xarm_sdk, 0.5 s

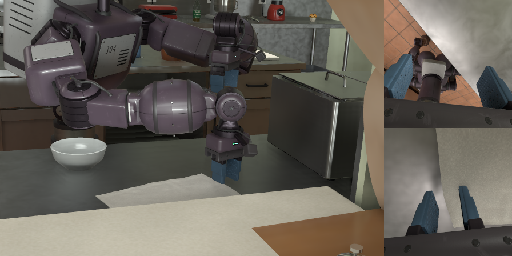R 734 -364 31, -1 0 -100, -47 -88 0, 32. L 587 -36 174, 0 0 -100, 0 -100 0, 94. Camera 1205 -1596 521, -40 87 -28, 90 43 4
right.set_servo_cartesian([733.6, -364.5, 30.7, 180.0, 0.4, -27.8])
right.set_gripper_position(290)
left.set_servo_cartesian([586.5, -36.4, 173.7, -180.0, 0.0, 0.0])
left.set_gripper_position(850)

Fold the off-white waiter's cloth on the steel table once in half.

right.set_servo_cartesian([739.4, -368.6, 4.0, 180.0, 0.2, -27.8])
left.set_servo_cartesian([586.5, -36.1, 174.0, -180.0, 0.0, 0.0])
